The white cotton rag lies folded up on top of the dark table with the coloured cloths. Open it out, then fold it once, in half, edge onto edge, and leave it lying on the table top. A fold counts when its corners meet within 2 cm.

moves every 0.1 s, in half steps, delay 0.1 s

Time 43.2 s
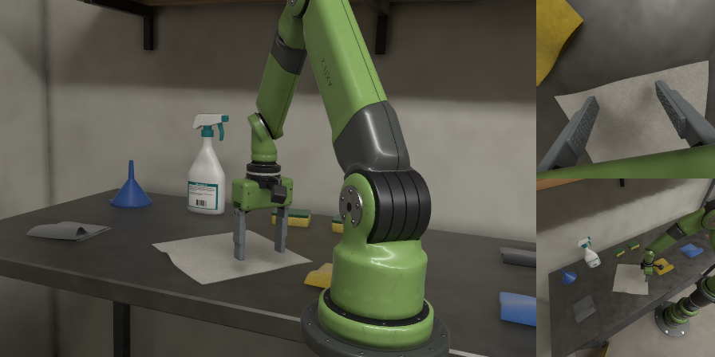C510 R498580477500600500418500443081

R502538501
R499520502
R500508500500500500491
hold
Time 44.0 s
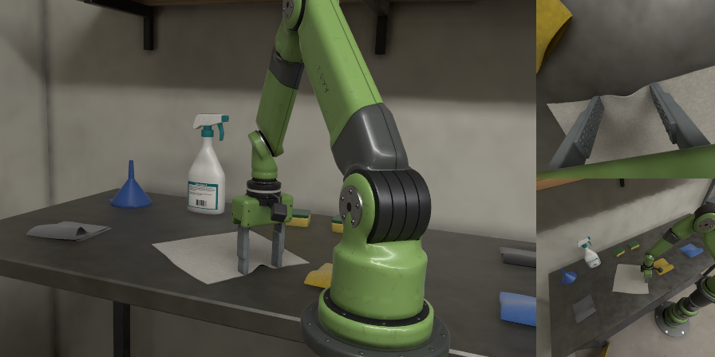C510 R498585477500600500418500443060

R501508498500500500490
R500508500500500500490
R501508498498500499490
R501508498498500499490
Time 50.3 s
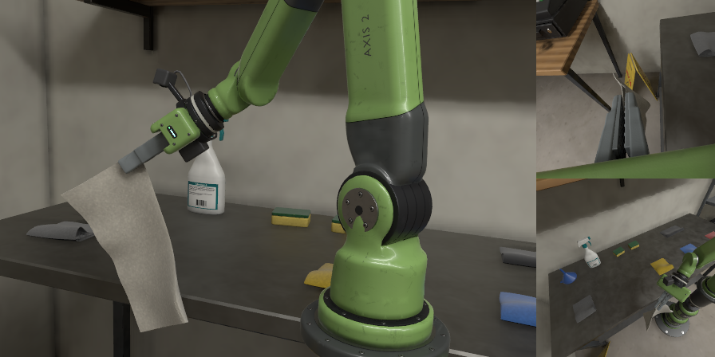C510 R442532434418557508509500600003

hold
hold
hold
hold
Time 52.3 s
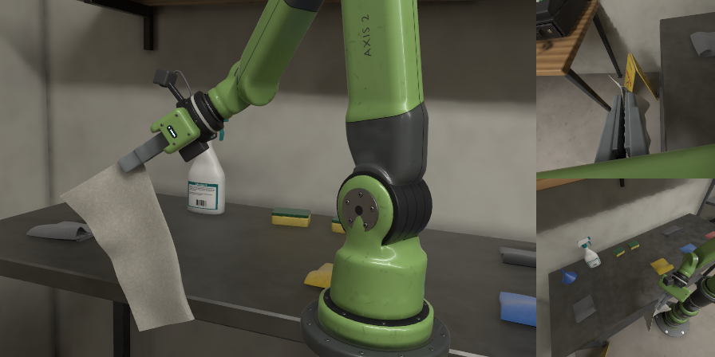C510 R442532434418557507509500600003

hold
hold
hold
hold
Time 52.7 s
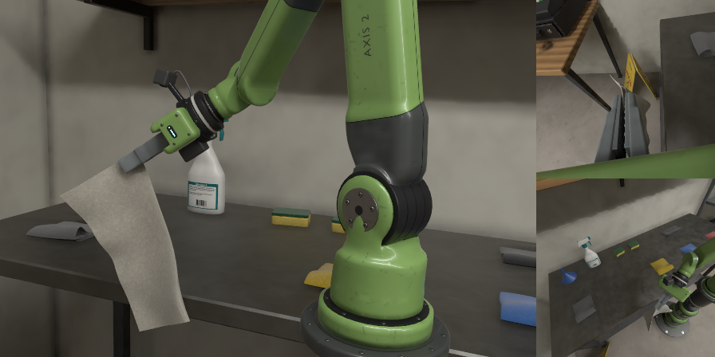C510 R442532434418557507509500600003

hold
R500522500
R500546500
R498570499
R498578499
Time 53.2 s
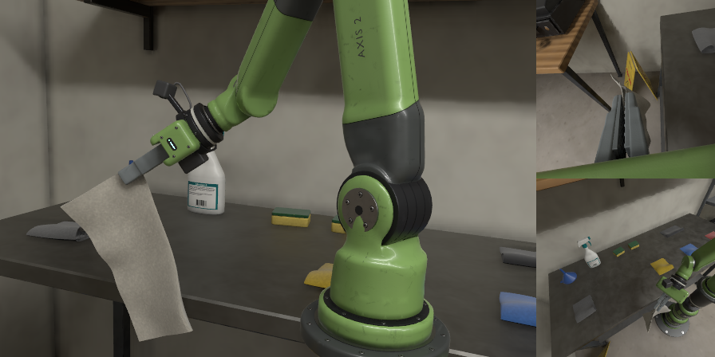C510 R442539434418557507509500600003

R501588498
R504592498
R503594500
R503592503
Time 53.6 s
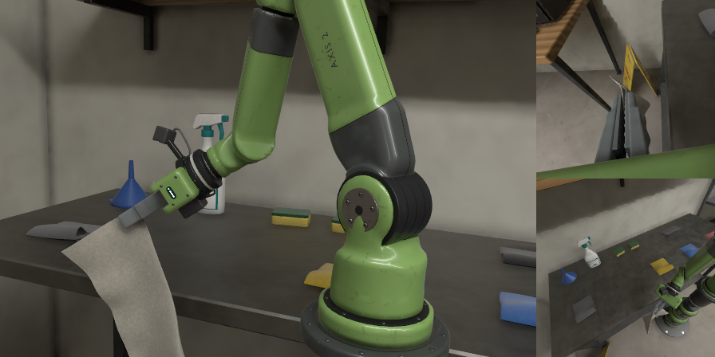C510 R442557434418557507509500600003

R507586514
R512576526
R517566541
R521554552498502499500
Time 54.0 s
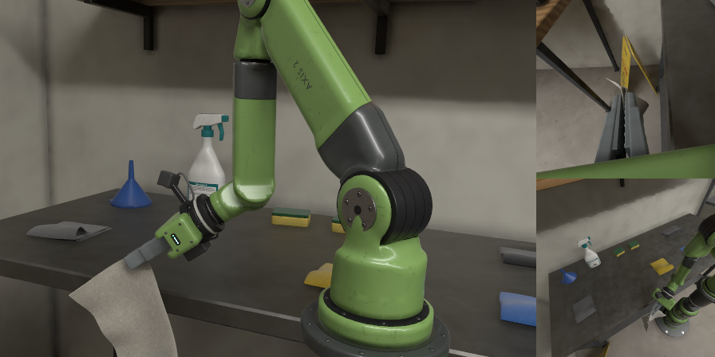C510 R444573439418557507509500600003

R519536554489510501500
R518520550479520503500
R518510547475526502500
R516504546475526502500
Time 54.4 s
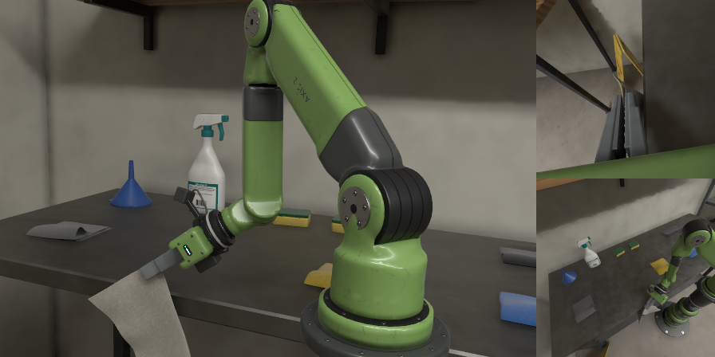C510 R448579449418557510520512597003

R516502546473526503500
R517504544473526503500
R517504541473526503500
R516502540475526505500
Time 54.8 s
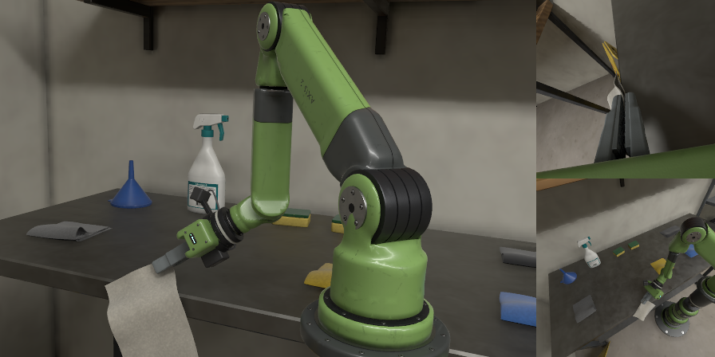C510 R451579458419557514536529589003

R514500539474526506500
R514502539474526506500
R514502539474524506500
R517502538474524506500
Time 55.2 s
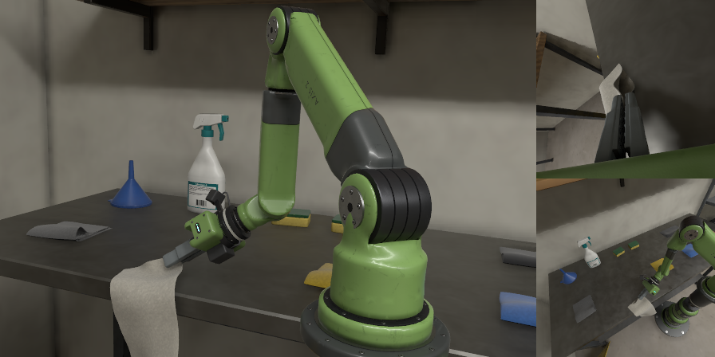C510 R454580466419557517549547574003

R515500537474524506500
R515500537474526506500
R514498539474526506500
R516500540474526506500
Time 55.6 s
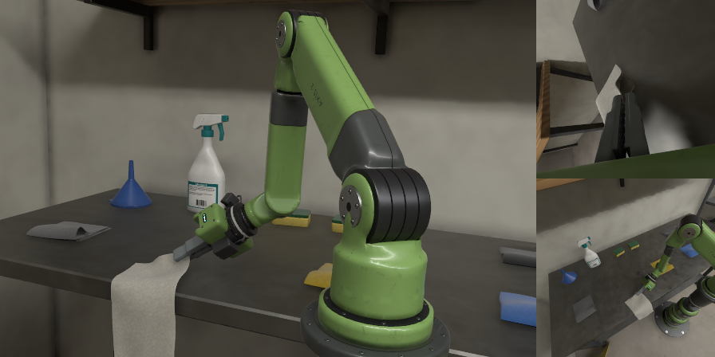C510 R457579473420556521557561555003

R513500540474526506500
R514502539474526506500
R517502541475526507500
R520504541477526509500
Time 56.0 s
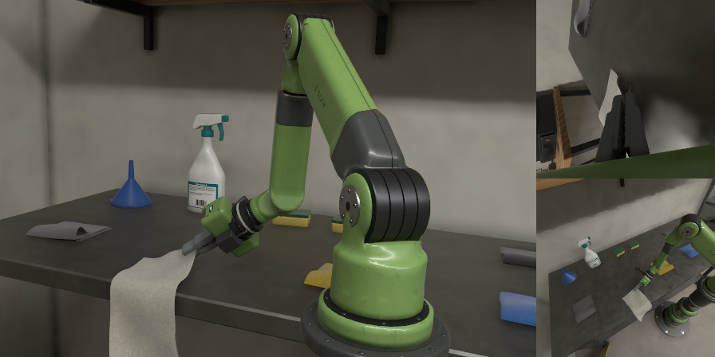C510 R460580481421557524562572532003

R522502542477528509500
R522502542477528509500
R523502544477528509500
R523502544477528509500
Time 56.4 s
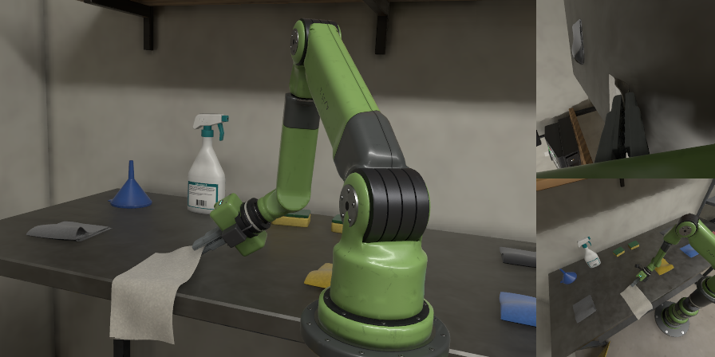C510 R464580490423556530561579507003

R523502544478528507500
R526502546478526507500
R535502557485522505500
R543502564492518503500
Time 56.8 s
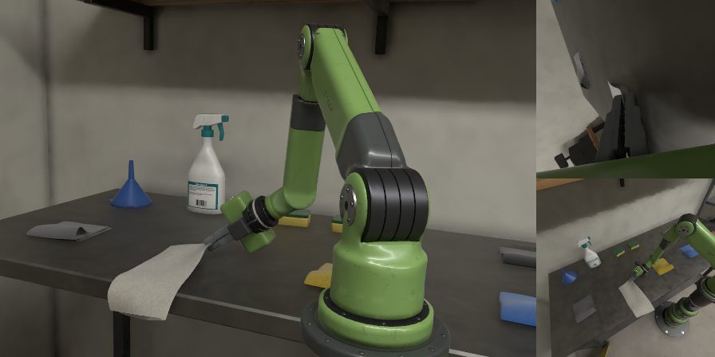C510 R470581499426557535556582485003

R548504570499516502500
R549506569500514500500
R543504561501510498500
R535502546501508498500
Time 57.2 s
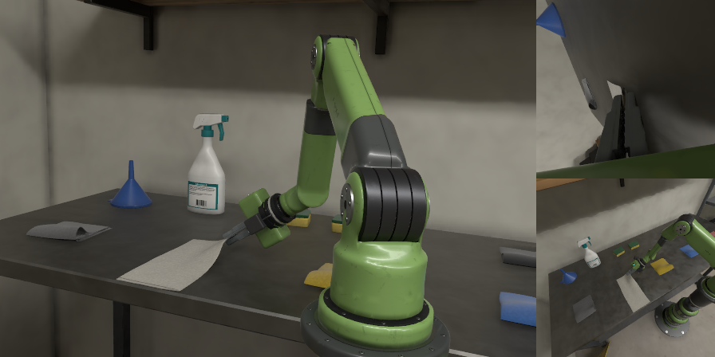C510 R479582513429557541554582479003

R519500527
R508500509500502500500
hold
hold
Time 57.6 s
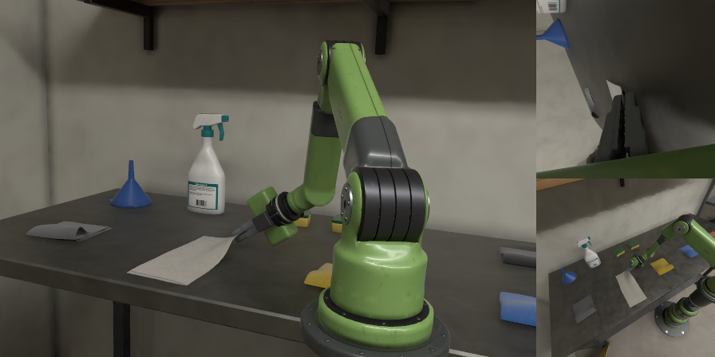C510 R482582516430557542553582478003

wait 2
R510494495500500500514
R522488487500500500520
R538484477
R549482471500500500522
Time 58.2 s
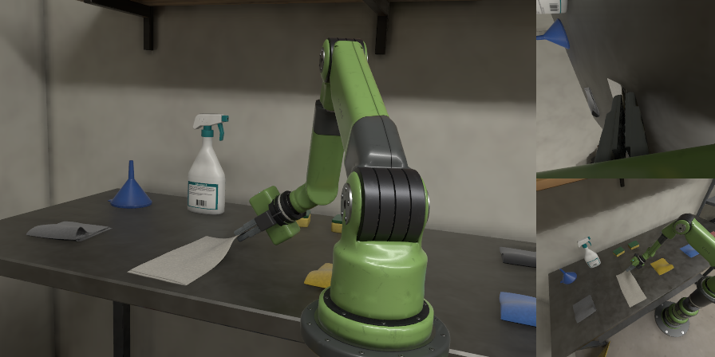C510 R484580514430557542553582478011

R553476469
R545464473500500500506
R528448480
R513434485500500500507
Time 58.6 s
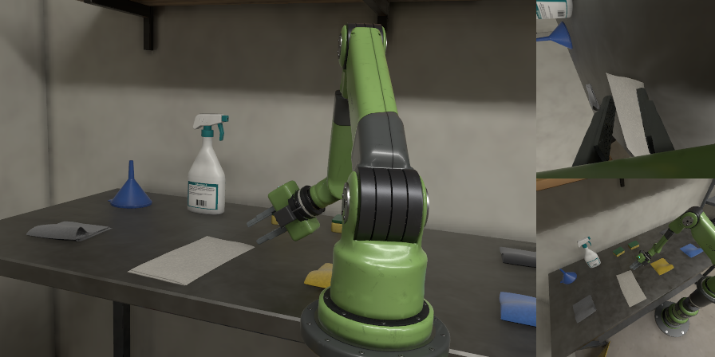C510 R494574509430557543553582478034

R505426488
R505424488499500502507
R506422490
R506426490500500500505
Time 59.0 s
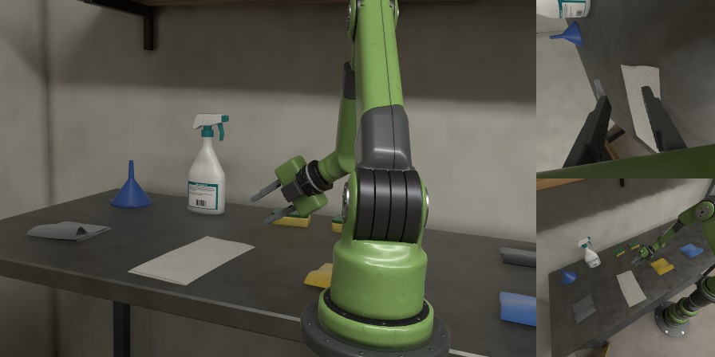C510 R495559506430557543553582478047

R502434491
R500448494
R500470497
hold
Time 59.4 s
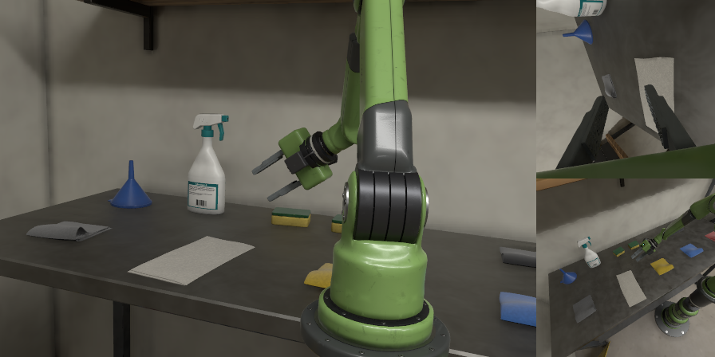C510 R496547505430557543554582478052

R500498500
hold
hold
hold
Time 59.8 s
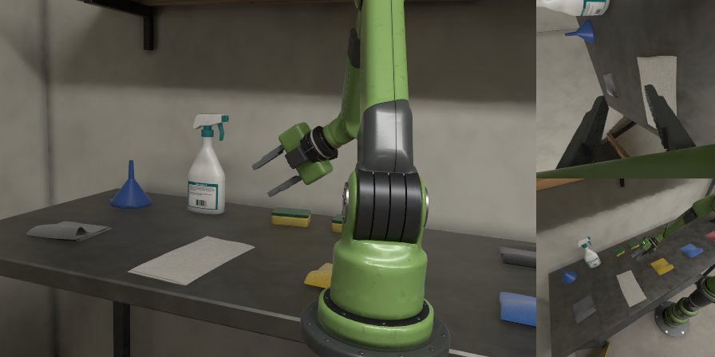C510 R496546504430557543553582478052

hold
hold
hold
hold
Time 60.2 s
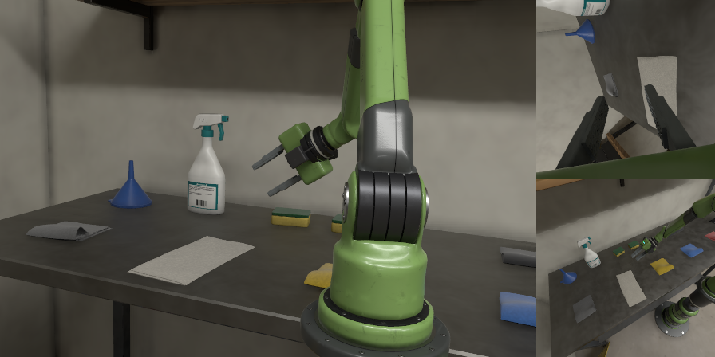C510 R496546504430557543553582478052

done
